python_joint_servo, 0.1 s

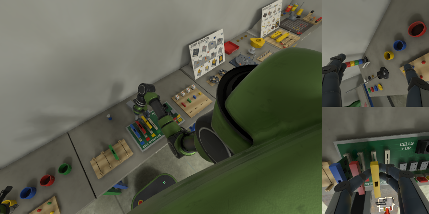R joints 7 11 88 39 -107 93, 503 -214 106, -12 -3 -99, 1 -100 3, 10, tips 0 -14 144, 12 13 146, -12 13 146. L joints 37 1 120 0 -109 0, 473 511 248, 63 47 -62, -50 -37 -78, 126, tips 0 75 145, 12 -74 147, -12 -74 147. Torso joints 775. Base. Head -37 57. Camera 89 -42 927, 43 -33 -84, -60 -80 0
right.servo_j([0.129, 0.192, 1.530, 0.684, -1.868, 1.632])
right.gripper.move(0.010)
right.move_thumb(0.000, -0.014, 0.144)
right.move_index(0.012, 0.013, 0.146)
right.move_middle(-0.012, 0.013, 0.146)
left.servo_j([0.638, 0.010, 2.093, -0.001, -1.900, 0.002])
left.gripper.move(0.126)
left.move_thumb(0.000, 0.075, 0.145)
left.move_index(0.012, -0.074, 0.147)
left.move_middle(-0.012, -0.074, 0.147)
torso.move(0.775)
base.move(0.000, 0.000, 0.000)
head.move(-0.648, 0.999)

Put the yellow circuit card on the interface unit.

right.servo_j([0.126, 0.190, 1.520, 0.682, -1.858, 1.627])
right.gripper.move(0.000)
right.move_thumb(0.000, 0.001, 0.138)
right.move_index(0.012, -0.002, 0.140)
right.move_middle(-0.012, -0.002, 0.141)
head.move(-0.645, 1.000)
